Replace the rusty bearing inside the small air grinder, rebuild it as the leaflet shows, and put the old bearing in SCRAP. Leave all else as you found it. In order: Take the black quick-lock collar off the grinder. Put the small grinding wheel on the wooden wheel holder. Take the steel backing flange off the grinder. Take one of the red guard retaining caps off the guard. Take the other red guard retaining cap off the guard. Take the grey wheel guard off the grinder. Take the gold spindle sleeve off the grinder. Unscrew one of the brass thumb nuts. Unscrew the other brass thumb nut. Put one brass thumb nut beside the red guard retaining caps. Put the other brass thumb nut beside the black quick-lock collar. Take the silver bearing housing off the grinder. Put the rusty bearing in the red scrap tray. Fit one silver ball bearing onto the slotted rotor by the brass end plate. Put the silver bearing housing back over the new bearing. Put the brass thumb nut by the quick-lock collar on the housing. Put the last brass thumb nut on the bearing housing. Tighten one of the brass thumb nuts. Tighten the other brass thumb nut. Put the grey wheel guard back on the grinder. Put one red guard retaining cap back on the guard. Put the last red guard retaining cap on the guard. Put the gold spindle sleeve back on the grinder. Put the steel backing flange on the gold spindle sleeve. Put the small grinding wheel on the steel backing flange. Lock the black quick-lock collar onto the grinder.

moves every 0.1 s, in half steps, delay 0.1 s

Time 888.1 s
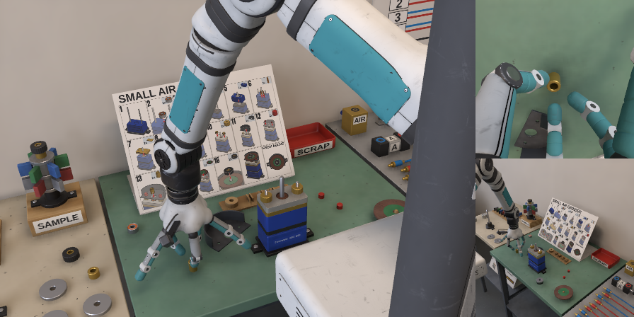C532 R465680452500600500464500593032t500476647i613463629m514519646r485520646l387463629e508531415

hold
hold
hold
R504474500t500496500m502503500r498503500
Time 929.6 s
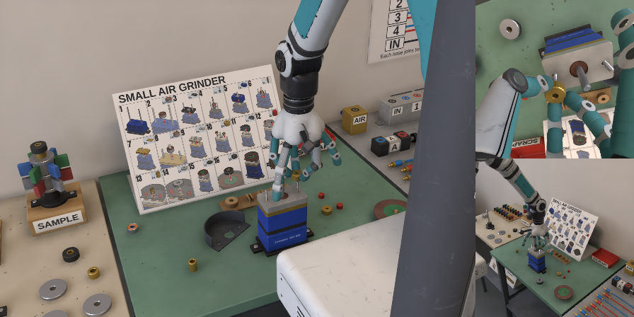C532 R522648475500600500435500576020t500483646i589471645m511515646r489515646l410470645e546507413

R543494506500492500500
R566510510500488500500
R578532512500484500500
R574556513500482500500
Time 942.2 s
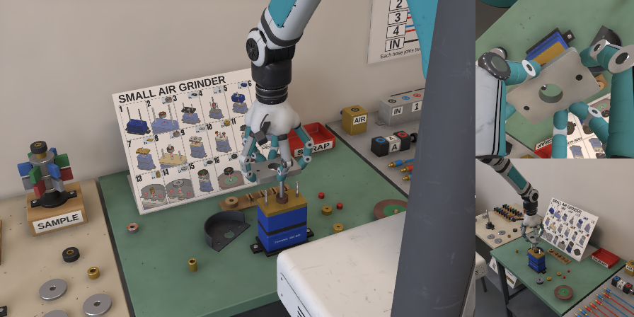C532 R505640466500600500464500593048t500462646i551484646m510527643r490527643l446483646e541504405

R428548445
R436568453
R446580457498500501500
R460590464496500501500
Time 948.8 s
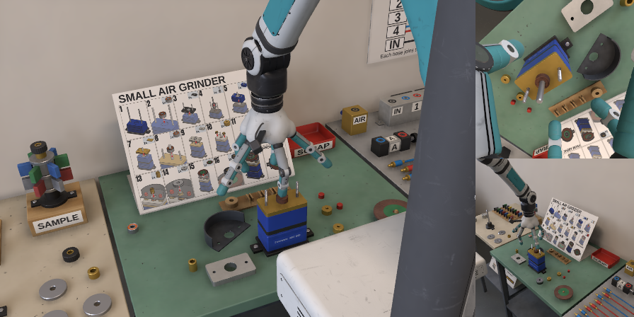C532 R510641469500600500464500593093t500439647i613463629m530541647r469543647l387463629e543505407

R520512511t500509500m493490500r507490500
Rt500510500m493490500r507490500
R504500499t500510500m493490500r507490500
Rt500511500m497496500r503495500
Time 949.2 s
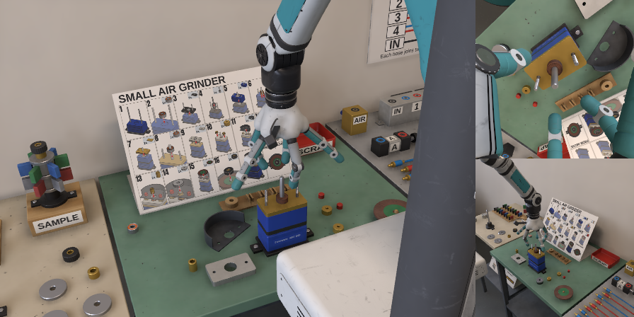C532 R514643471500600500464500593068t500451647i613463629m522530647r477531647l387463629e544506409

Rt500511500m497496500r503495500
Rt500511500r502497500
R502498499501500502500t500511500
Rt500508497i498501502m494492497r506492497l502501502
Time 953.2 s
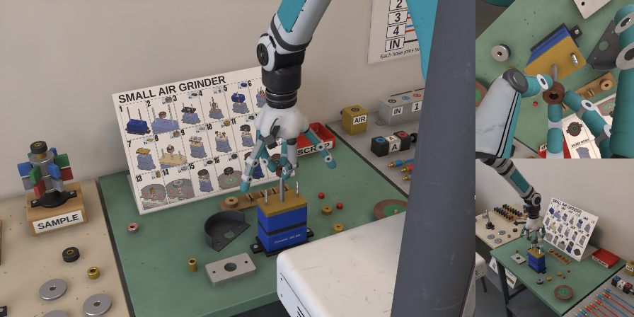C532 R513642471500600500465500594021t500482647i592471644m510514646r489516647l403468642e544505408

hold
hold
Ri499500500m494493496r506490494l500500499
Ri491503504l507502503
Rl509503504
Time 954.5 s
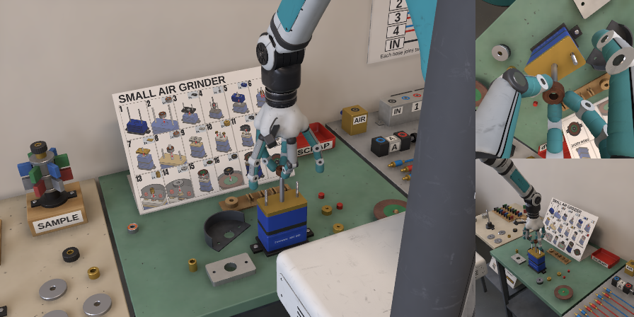C532 R513642471500600500465500594021t500482647i567479652m510515646r488516647l429477651e544505408

R512490514
R525484535
R537488560
R545498579
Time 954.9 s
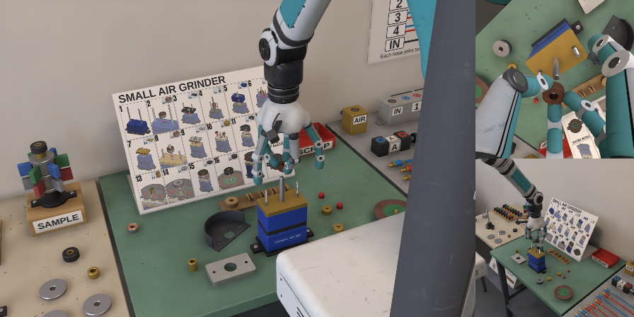C532 R516641476500600500465500594021t500482647i565479653m510515646r488516647l431477652e546506411

R547508591
R547512595
R541514596
R537514597
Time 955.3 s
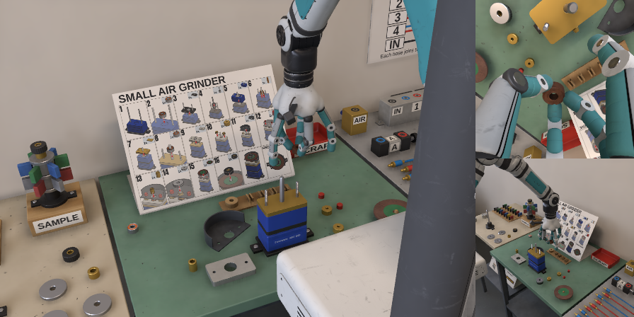C532 R526643496500600499465500594021t500482646i565479653m510515646r488516647l431478652e548515424

R532516597
R531518598504498500500
R529520598509494501500
R524520598514488498500
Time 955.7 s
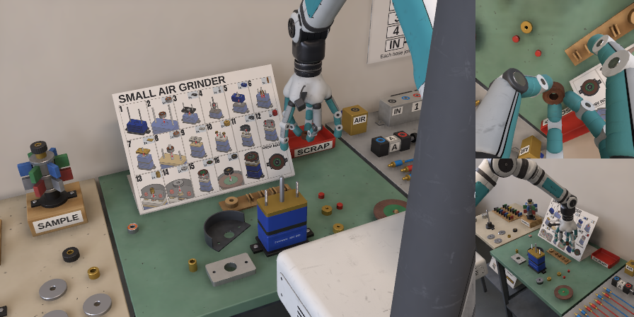C532 R532647517499600501464499593021t500482646i565479653m510515646r488516647l431478652e550528436

R520522598521480498500
R515524597527472498500
R515526595533468495500
R511526597534468493500
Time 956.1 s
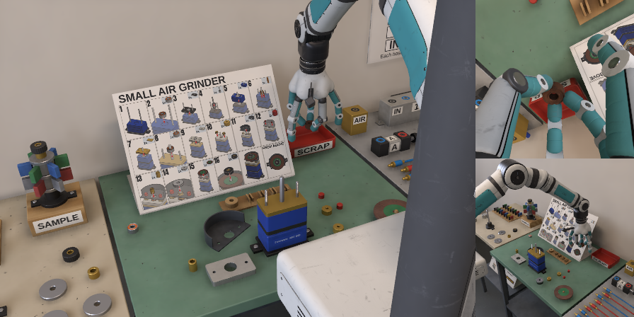C532 R536652539500599515449487585021t500482646i565479653m510515646r488516647l431478652e551539444

R506528597535468490500
R502532596536468488500
R498534596536468488500
R496538592533470487500
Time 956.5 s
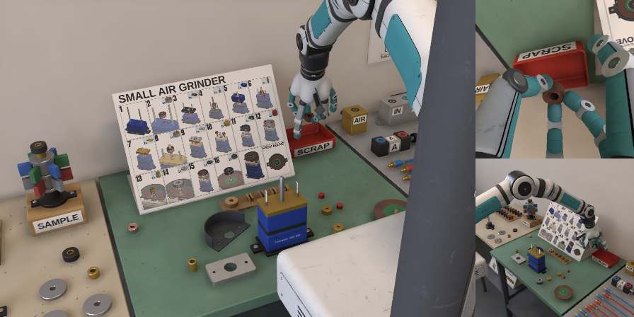C532 R538659561500592538430473566021t500482646i564479653m510515646r488516647l431478652e551553450

R492544583529474486500
R492548570525478488500
R491542547520484492500
R494532524515490494500
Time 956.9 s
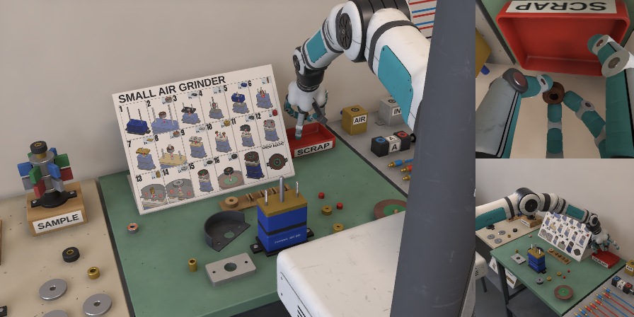C532 R536669578500584555417470547021t500482646i564479653m510515646r488516647l431478652e550572454

R497516508
hold
hold
hold
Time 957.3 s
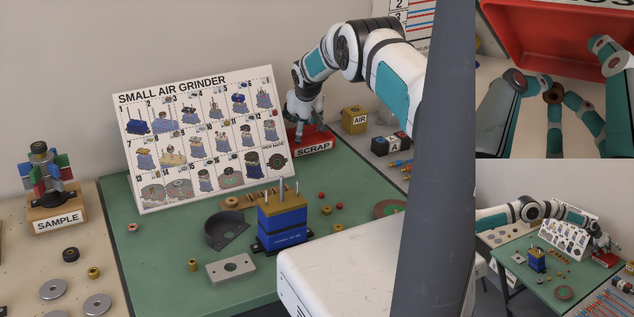C532 R536672581500581558415469543021t500482646i564479653m510515646r488516647l431478652e550575454

hold
hold
R499498496
hold
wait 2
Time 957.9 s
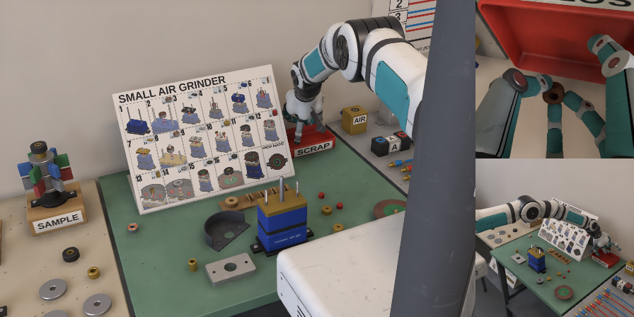C532 R535672581500581558415469543021t500482646i564480653m510515646r488516647l431478652e550575454

Ri497501500l502500500
Ri490503501l509503501
Rl509503501
Ri490503501l509503501
Ri491503500l509503501
Ri491503500l509503500
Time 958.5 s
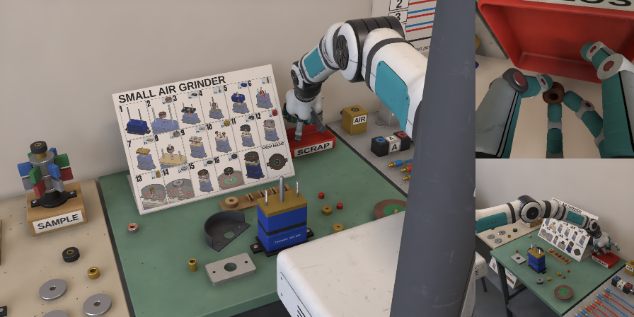C532 R535672581500581558415469543021t500482646i553483654m510515646r488516647l441481653e550575454

Ri491503500l509503500
Ri491503499l509503500
hold
hold
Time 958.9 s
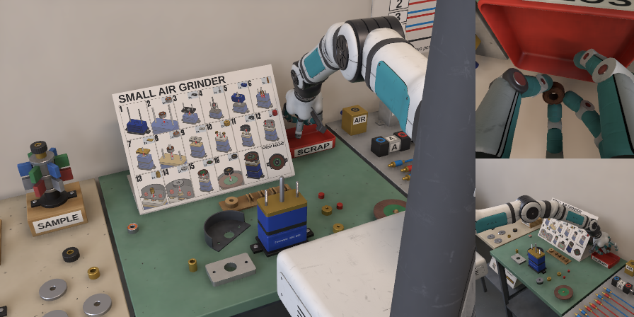C532 R535672581500581558415469543021t500482647i543486653m510515646r488516647l451484653e550575454

Ri491503498l508503499
Ri491503498l509503499
Ri491503498l509503499
Ri493502498l509503498
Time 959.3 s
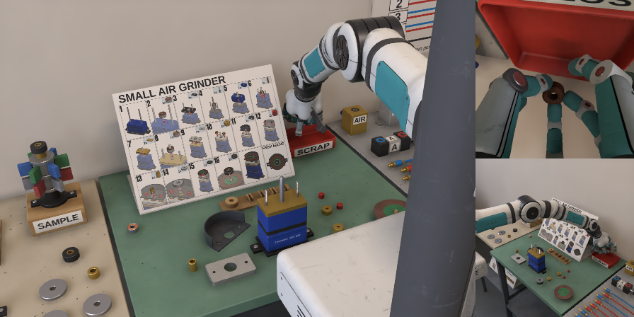C532 R535672581500581558415469543021t500482647i534489651m510515646r488516647l460487652e550575454

Ri495501498l509503498
Ri496501498l509503498
Ri497501498l507502498
hold
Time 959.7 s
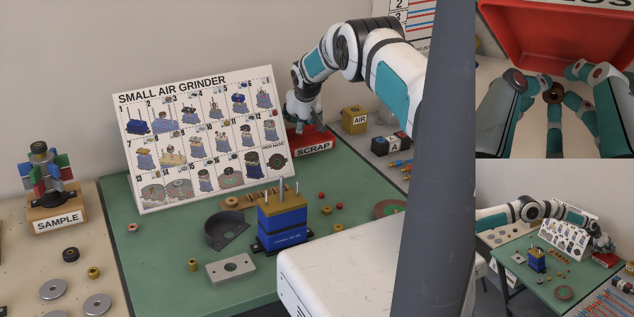C532 R535672581500581558415469543021t500482647i529491649m510515646r488516647l470490650e550575454

hold
R504514499
R507532501
R506542500
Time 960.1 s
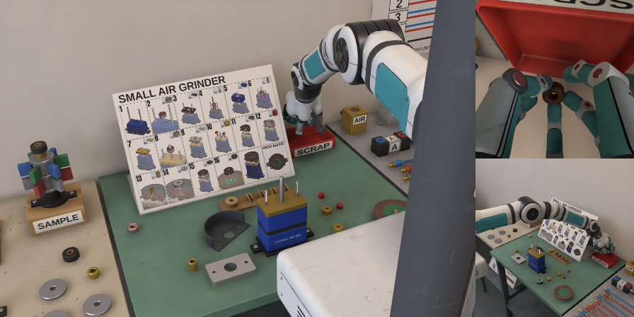C532 R536676581500581558415469543021t500482647i528491648m510515646r488516647l472491649e550579454

R504536499
R503526497
R501516497
R501508497
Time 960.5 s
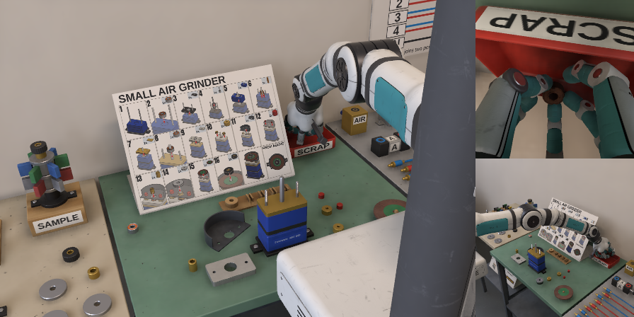C532 R536683581500581558415469543021t500482647i528491648m510515646r488516647l472491649e550586454

hold
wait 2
Rt500495499i498501499m502503500r498503500l503501498
hold
Rt500495499r498503500
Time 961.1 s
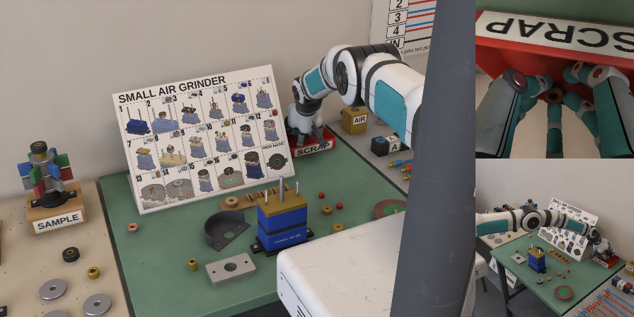C532 R536683581500581558415469543024t500480646i527491648m511515646r487517647l473491648e550586454

Rt500495499m502503500r498503500
Rt500493500m503503500r498504500
Rt500491501m503504500r498503500
hold
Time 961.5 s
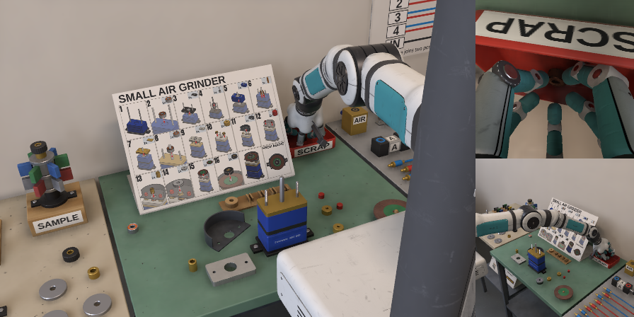C532 R536683581500581558415469543034t500473645i526492647m513519646r485520647l474491647e550586454

hold
hold
hold
R501478497
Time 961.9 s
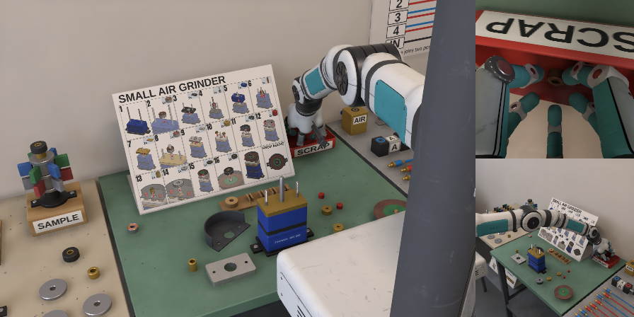C532 R536683581500581558415469543041t500468646i526492647m515521646r484522647l474492647e550586454

R501458497
R501438497
R501432493
R503426481
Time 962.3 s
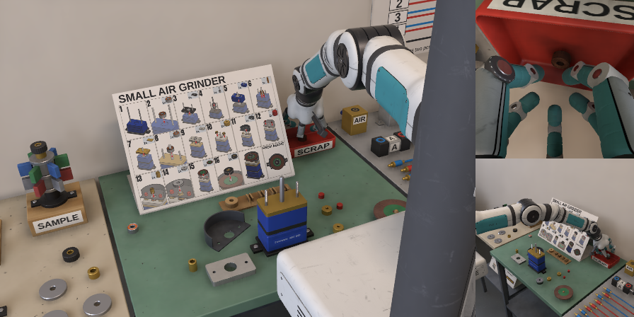C532 R536672581500581559415469543041t500468646i526492647m515521646r484522647l474492647e550575454

R506430465
R507444463
R506462472
R504482483
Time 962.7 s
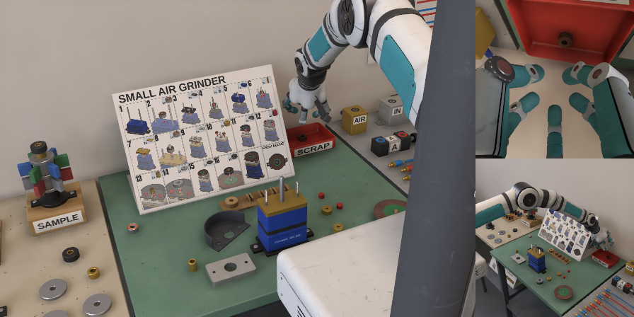C532 R537660574500581559415469542041t500468646i526492647m515521646r484522647l474492647e551557451

hold
hold
hold
R511490478t500501501i531490506m502501501r499501500l469490506
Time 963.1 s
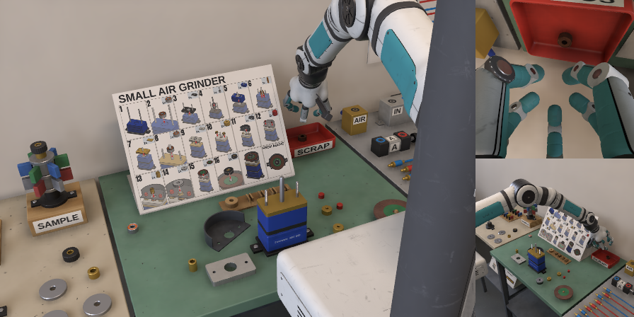C532 R538660574500581559415469543041t500468646i526492647m515521646r484522647l474492647e551556451

R520480453499498498500t500504501i587471482l413472482
R527470429497494497500t500504499i582473481m499498499r502498499l418474481
R527464412493490494500t500503500i555482478m500501500r500501500l445482478
R523462402492486490500
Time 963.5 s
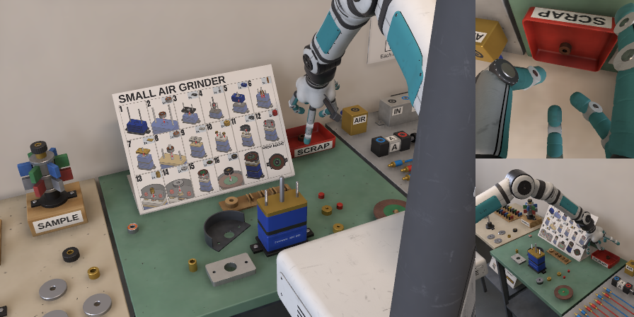C532 R542655560500582557413472540038t500471646i606465635m515521646r485522646l394466635e553540445

R513460398488482487500i507498494r499501500l493498494
R501462396486478486500m501501500
R491462396486476486500
R481464398484476487500
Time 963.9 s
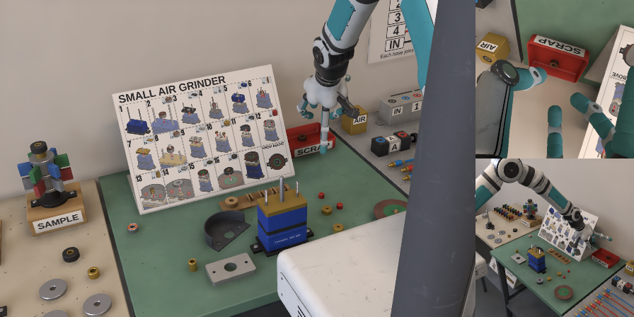C532 R543647538499587550405484527040t500472647i613464629m516523646r484522646l388464630e554523433

R471466400483474485500
R457470403483472485500
R448472407481470486500
R438476411482468488500
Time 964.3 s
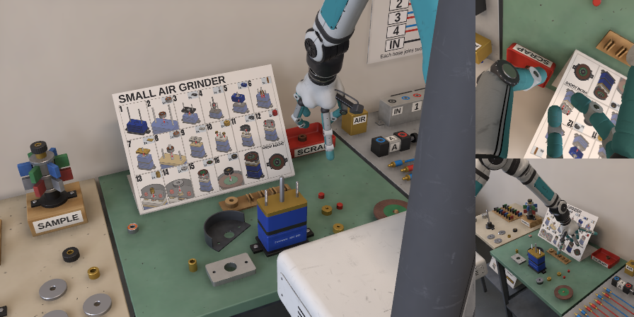C532 R535641518500592540401496509040t500472647i613463629m516523646r484522646l387464629e551512421

R433480415482468488500
R427482420480468489500
R421484426481466490500
R414490431482466492500
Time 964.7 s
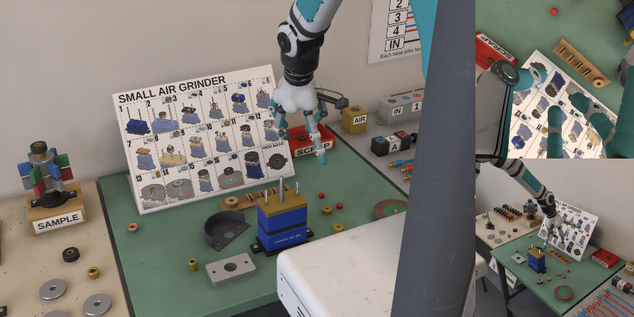C532 R520637500500596528401504485040t500472647i613463629m516523646r484522646l387464629e546507413

R409494435482468492500
R408496442483468494500
R405500446483468494500
R403504451483468496500
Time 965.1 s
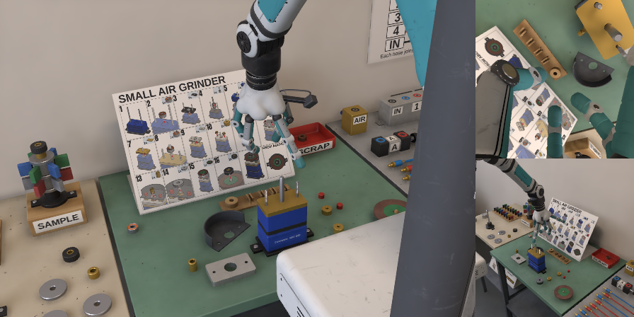C532 R497637486501599515409507459040t500472647i613463629m516523646r484522646l387464629e538508410

R400506456484470498500
R401510462487474499500
R400512467487476501500
R398518472489478500500
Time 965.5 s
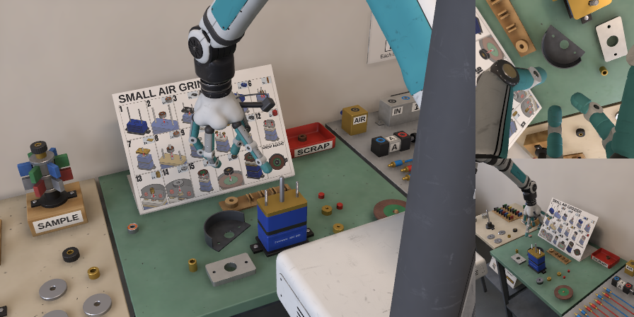C532 R478639479500600506418504444040t500472647i613463629m516523646r484522646l387464629e528514412

R399522478490480502500
R399528485492486501500
R399532491496492501500
R402538498
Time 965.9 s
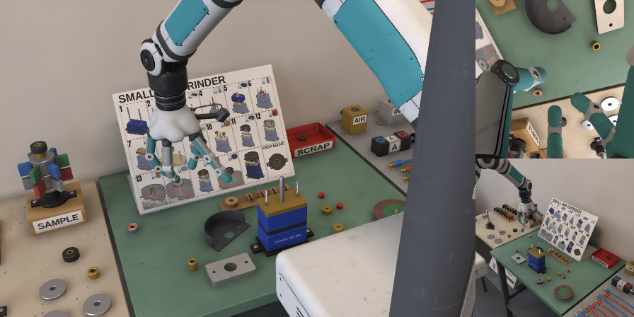C532 R455645475500600500424501435040t500472647i613463629m516523646r484522646l387464629e515525415

R405544506
R413554515
R421564523
R434574533
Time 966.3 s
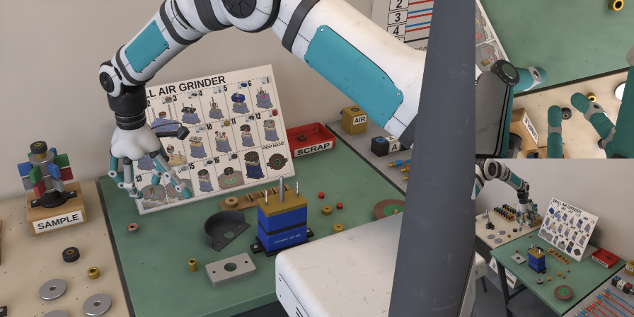C532 R436657478501600500424500435040t500472647i613463629m516523646r484522646l387464629e503544420

R446582537
R464586534
R481584527
R492568518
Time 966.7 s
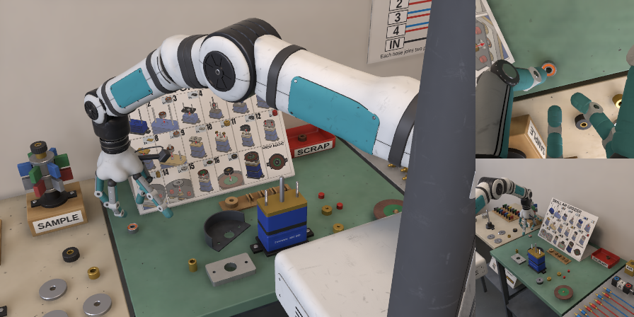C532 R426675485500600500424500435040t500472647i613463629m516523646r484522646l387464629e497571424

R499546509
R503522501
hold
R504498499
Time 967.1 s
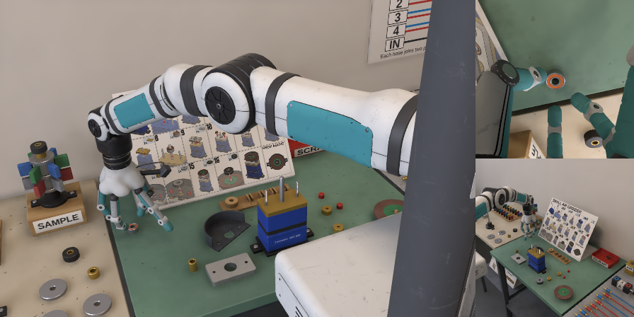C532 R426682486500600500424500435040t500472647i613463629m516523646r484522646l387464629e497578425

hold
R504500499
R506512498
R507524497
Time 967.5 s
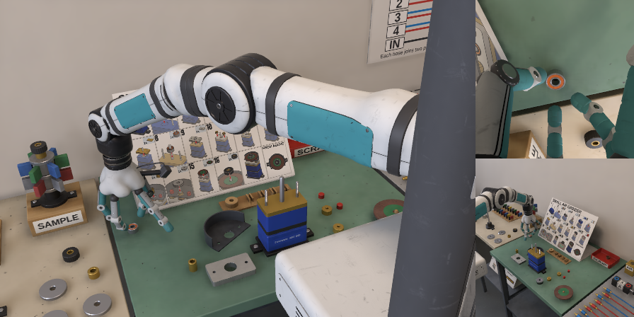C532 R426683486500600500424500435040t500472647i613463629m516523646r484522646l387464629e497579425

R506526500
R504520499500500500500
R504510499
hold
